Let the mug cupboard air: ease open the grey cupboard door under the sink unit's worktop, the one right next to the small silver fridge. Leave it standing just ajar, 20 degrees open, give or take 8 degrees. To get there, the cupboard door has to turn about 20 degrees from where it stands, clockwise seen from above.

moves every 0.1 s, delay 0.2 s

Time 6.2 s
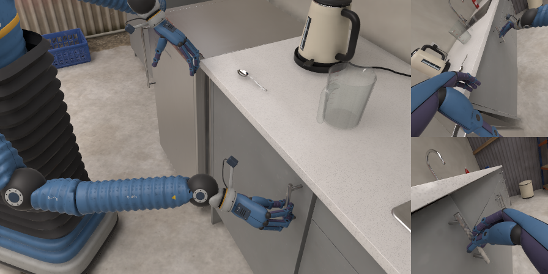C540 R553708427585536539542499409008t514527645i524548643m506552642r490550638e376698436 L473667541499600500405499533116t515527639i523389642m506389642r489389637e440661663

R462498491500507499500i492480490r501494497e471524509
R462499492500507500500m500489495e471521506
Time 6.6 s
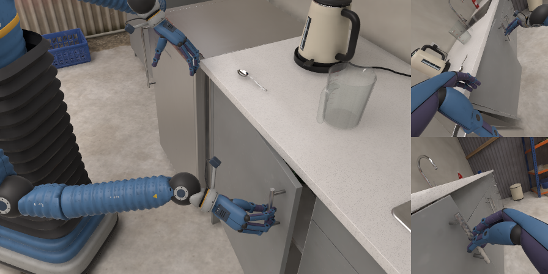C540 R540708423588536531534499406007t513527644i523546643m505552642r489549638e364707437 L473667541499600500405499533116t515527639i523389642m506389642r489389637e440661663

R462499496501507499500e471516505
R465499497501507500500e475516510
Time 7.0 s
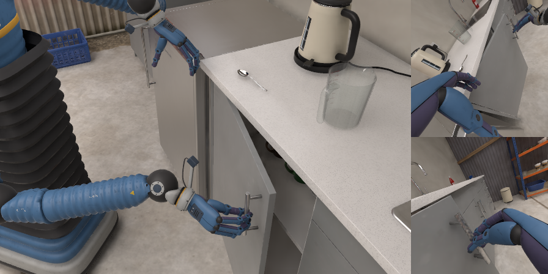C540 R524708420591536522523499403007t513527644i520547644m506551642r490549637e351715437 L473667541499600500405499533116t515527639i523389642m506389642r489389637e440661663

R479499499501504499500e486508509
R485499500501503499500
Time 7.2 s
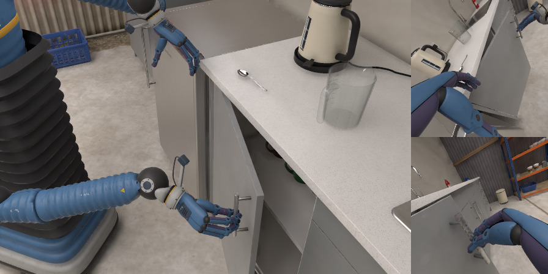C540 R518708419592536517519499402007t513527644i520547643m506551642r490549637e346718439 L473667541499600500405499533116t515527639i523389642m506389642r489389637e440661663

R488499500
R492498500501501500500
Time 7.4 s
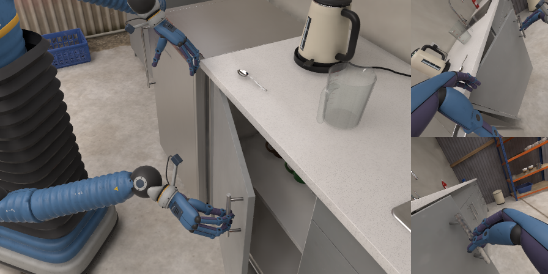C540 R513708419592536514515499401007t513527645i522546643m506551642r490549637e341720442 L473667541499600500405499533116t515527639i523389642m506389642r489389637e440661663

R495498500
R497499500
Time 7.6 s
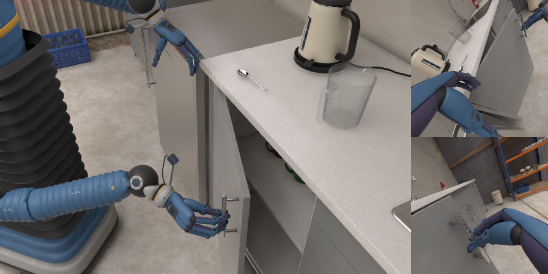C540 R511708419593536513514499401007t513527645i522546643m506551642r489549637e340721442 L473667541499600500405499533116t515527639i523389642m506389642r489389637e440661663

hold
hold
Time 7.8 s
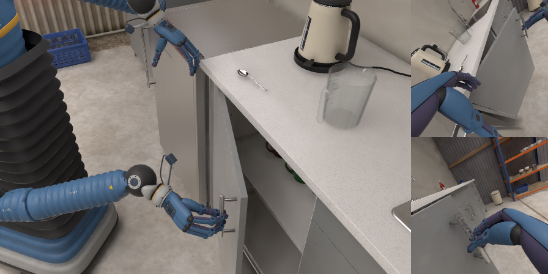C540 R510708419592536513514500401007t513527645i522546643m506552642r489549637e339721442 L473667541499600500405499533116t515527639i523389642m506389642r489389637e440661663

hold
R499498500t503515500i498489495m500495498r500498499
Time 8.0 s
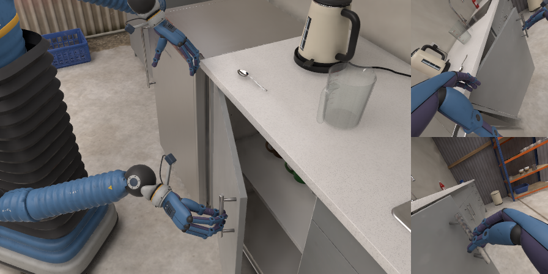C540 R510708419592536513514500401007t514527645i522547643m506552643r489549637e339721442 L473667541499600500405499533116t515527639i523389642m506389642r489389637e440661663

Rt499500500i500499500m500499500r500499500
R498498500t500499500i500501500m500501500r500501500
R497498500
Rr500501500
R497498499r500501500
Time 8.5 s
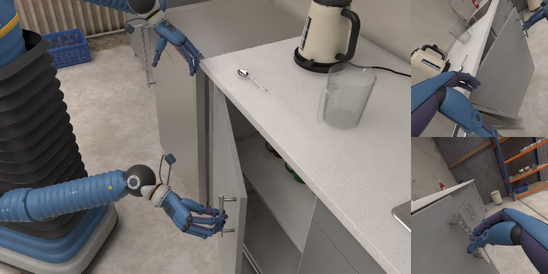C540 R510708419592536513514500401010t513525645i522548644m506553643r489550638e339721442 L473667541499600500405499533116t515527639i523389642m506389642r489389637e440661663

Rt500496500i499503499m500503499r500505500
R497497499t501498500i499502499r500503500
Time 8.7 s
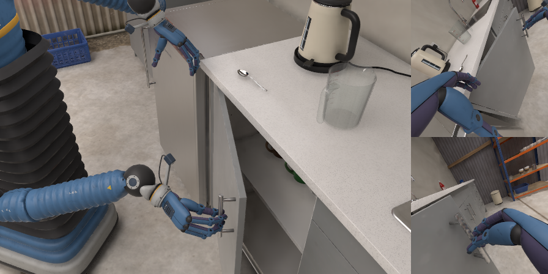C540 R509708419592536513514500401011t513525645i522549644m506554643r489550637e339721442 L473667541499600500405499533116t515527639i523389642m506389642r489389637e440661663

R493495498t501494500i499506499m500506500r500506500
R488494497t501497500i500505499m500503500r500505500
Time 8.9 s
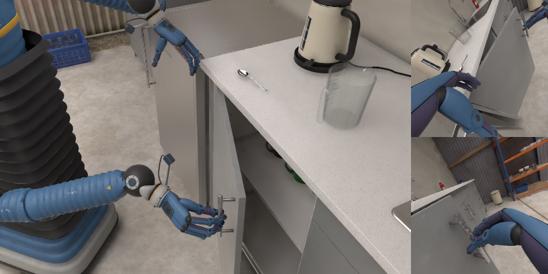C540 R509708419593536513514500401013t513524645i522550644m506554642r489552637e338721442 L473667541499600500405499533116t515527639i523389642m506389642r489389637e440661663

R480492497t500495500i501511499m500505500r500508500e485503493
R472489497t500497500i502507500m500503500r500505500e478503491
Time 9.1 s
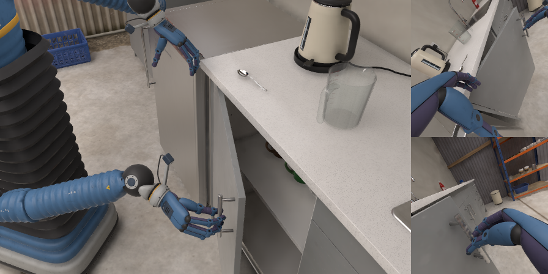C540 R508707419593536513514500401018t514522645i521553643m506557642r489555637e337721442 L473667541499600500405499533116t515527639i523389642m506389642r489389637e440661663

R462485495t500494500i501507500m500505500r500506500e470504488
R457481495e466503487
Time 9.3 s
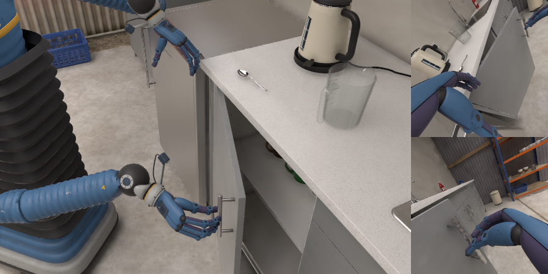C540 R504706418593536513514500401025t514519645i521558642m506560642r489560637e334722441 L473667541499600500405499533116t515527639i523389642m506389642r489389637e440661663

R459482495t501494499i500506500m500506500r500506500e467502487
R466484495t501492499i500508500m500508500r500508500e473500489
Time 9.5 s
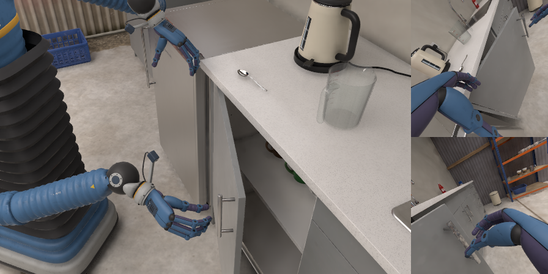C540 R497703417593536513514500401032t514516645i523563642m506563642r489563637e328723438 L473667541499600500405499533116t515527639i523389642m506389642r489389637e440661663

R476489495t500490499i500510500m500510500r500510500e481500492
R485493497t500489499i500510500m500510500r500510500e488500495
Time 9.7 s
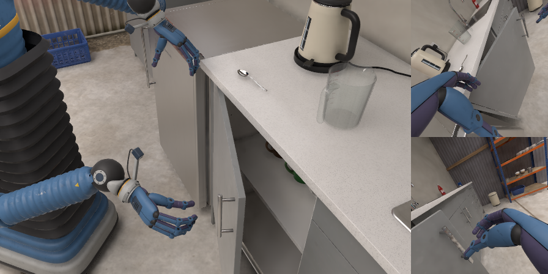C540 R488699416593536513514500401038t514513644i523566642m506566642r489567637e321723435 L473667541499600500405499533116t515527639i523389642m506389642r489389637e440661663

R492496499t500489498i500510500m500510500r500510500e495500498
Rt500489498i500510500m500510500r500510500e499500499
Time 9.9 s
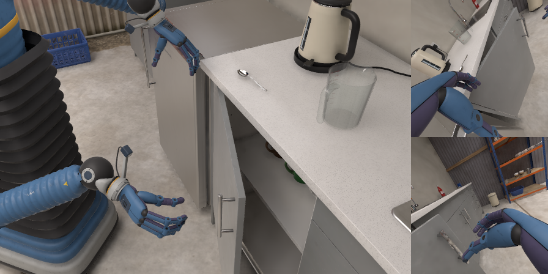C540 R482697415593536513514500401054t515505644i523574642m506574642r489575638e315723433 L473667541499600500405499533116t515527639i523389642m506389642r489389637e440661663

Rt500490500i500511500m500511500r500511500
R500499499t500491501i500511500m500511500r500511500
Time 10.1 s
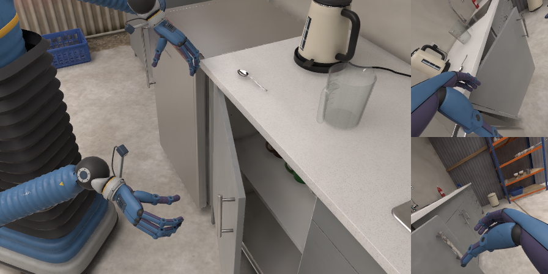C540 R481696415593536513514500401065t515499643i523579642m506579642r489580638e315723433 L473667541499600500405499533116t515527639i523389642m506389642r489389637e440661663

Rt500493500m500508500r500508500
Rt500497499
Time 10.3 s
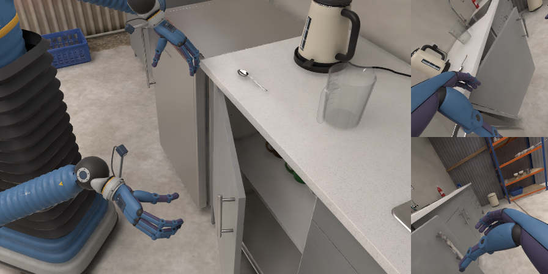C540 R481696415593536513514500401078t515493642i523586642m506586642r489587638e314723433 L473667541499600500405499533116t515527639i523389642m506389642r489389637e440661663

Rt500499498
Rt500500499
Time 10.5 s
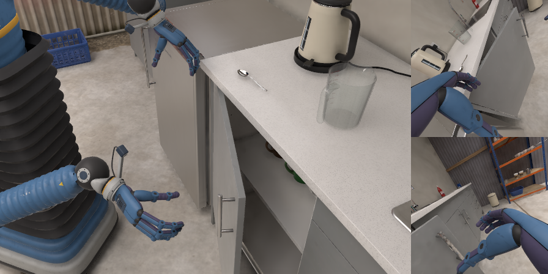C540 R481697415593536513514500401090t515488643i523593642m506593642r489594638e315723433 L473667541499600500405499533116t515527639i523389642m506389642r489389637e440661663

Rt500497501
Rt500502503
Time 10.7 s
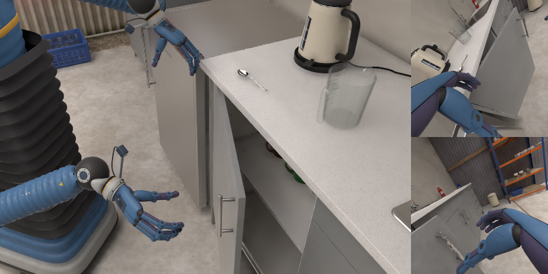C540 R481697415593536513514500401092t515486642i523593642m506594642r489595638e315723433 L473667541499600500405499533116t515527639i523389642m506389642r489389637e440661663

hold
hold
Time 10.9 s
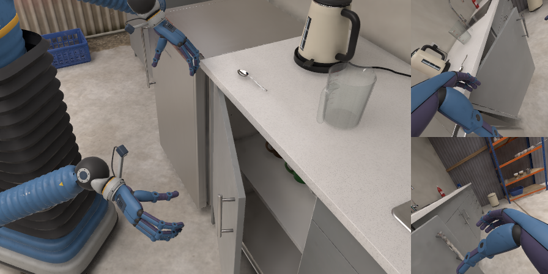C540 R481697415593536513514500401092t515486642i523593642m506594642r489595638e315723433 L473667541499600500405499533116t515527639i523389642m506389642r489389637e440661663

hold
hold
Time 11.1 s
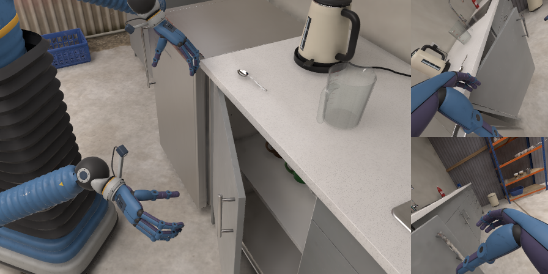C540 R481697415593536513514500401091t515488644i523593642m506594642r489595638e315723433 L473667541499600500405499533116t515527639i523389642m506389642r489389637e440661663

hold
hold
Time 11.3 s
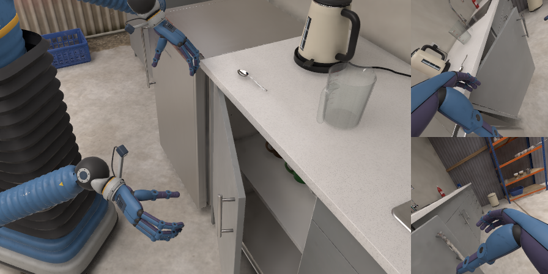C540 R481697415593536513514500401090t515489644i523593642m506594642r489595638e315723433 L473667541499600500405499533116t515527639i523389642m506389642r489389637e440661663

hold
hold
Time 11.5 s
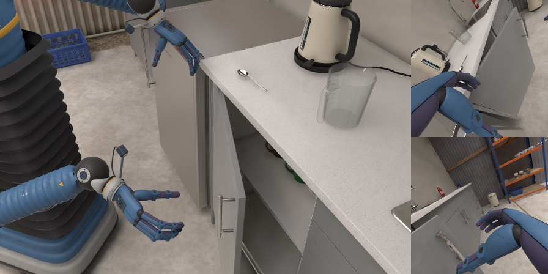C540 R481697415593536513514500401090t515489644i523593642m506594642r489595638e315723433 L473667541499600500405499533116t515527639i523389642m506389642r489389637e440661663

hold
hold
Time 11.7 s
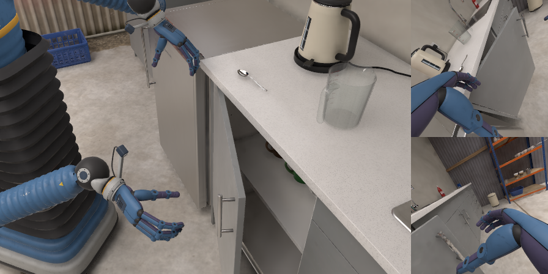C540 R481697415593536513514500401090t515489644i523593642m506594642r489595638e315723433 L473667541499600500405499533116t515527639i523389642m506389642r489389637e440661663

done
